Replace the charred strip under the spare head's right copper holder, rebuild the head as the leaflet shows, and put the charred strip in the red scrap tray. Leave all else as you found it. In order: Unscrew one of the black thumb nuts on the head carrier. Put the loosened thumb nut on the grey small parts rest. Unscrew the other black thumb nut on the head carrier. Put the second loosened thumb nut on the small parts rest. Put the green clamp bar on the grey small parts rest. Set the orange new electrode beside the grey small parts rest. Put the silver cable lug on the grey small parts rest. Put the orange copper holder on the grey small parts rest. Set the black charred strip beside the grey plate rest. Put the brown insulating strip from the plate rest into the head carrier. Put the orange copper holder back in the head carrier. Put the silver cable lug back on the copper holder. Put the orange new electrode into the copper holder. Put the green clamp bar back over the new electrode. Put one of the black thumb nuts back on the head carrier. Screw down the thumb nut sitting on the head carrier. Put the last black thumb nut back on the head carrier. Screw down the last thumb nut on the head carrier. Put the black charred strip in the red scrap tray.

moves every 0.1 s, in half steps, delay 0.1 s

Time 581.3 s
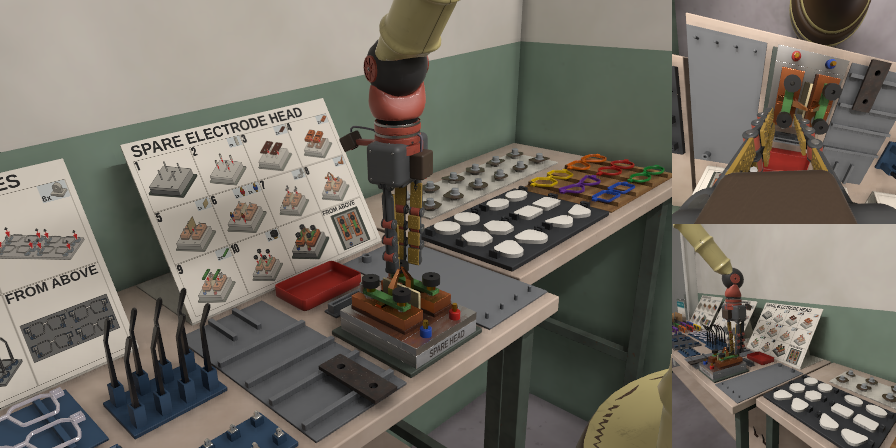C522 R523604467500600500453500412032e555463397

R502496499500392500500
R505498497500394500500
R504498499500394500500
R502496499500392502500
R502496499500392500500
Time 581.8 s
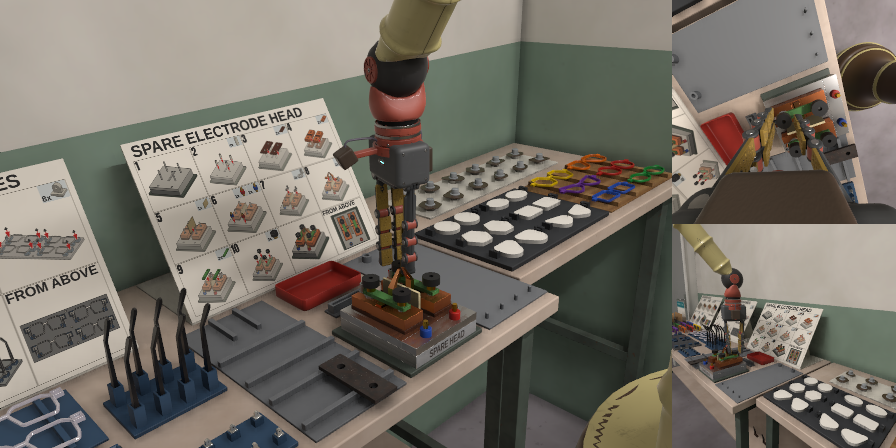C522 R524604467500600501549500413032e556463397

R504496499500394500500
R502496499500394500500
R502498500500392500500
R502498499500392500500
R502496499498400500483
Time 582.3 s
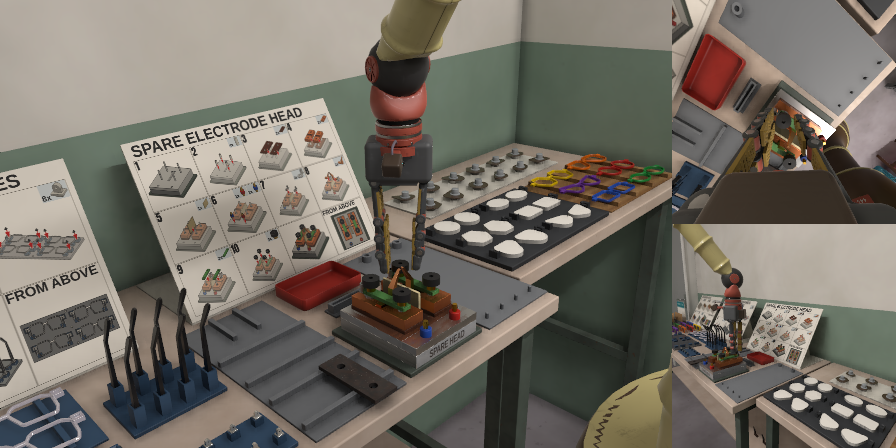C522 R524604467500600500600500495032e556463397

R502496499500432500500
R502496500500466500500
R502496499500488500500
hold
hold
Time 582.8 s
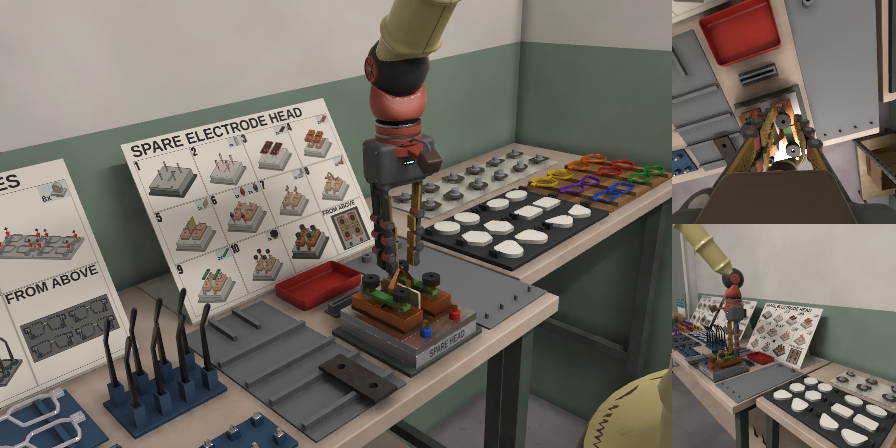C522 R524604468500600500588500547030e556463397

hold
hold
hold
R502496499500544500500
R502496499500590500500
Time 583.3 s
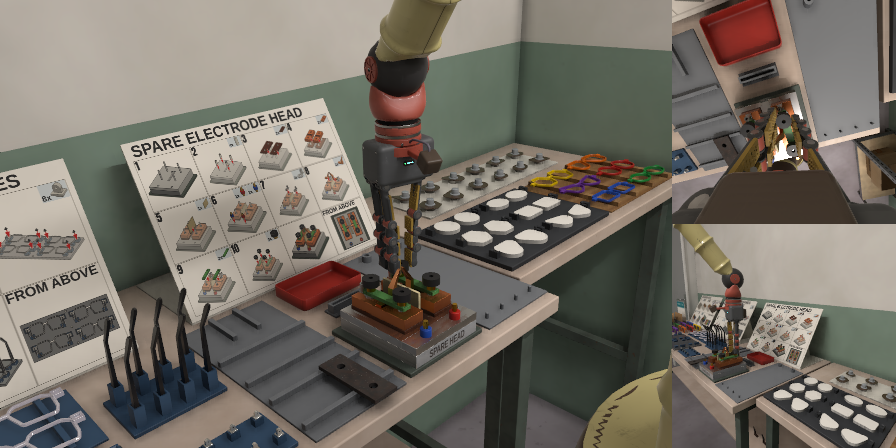C522 R523604467500600500588500547023e556463397

R502496499500608500500
R502496499502610500500
R502496499502610500500
R502496499500610500500
R502496499500610500500
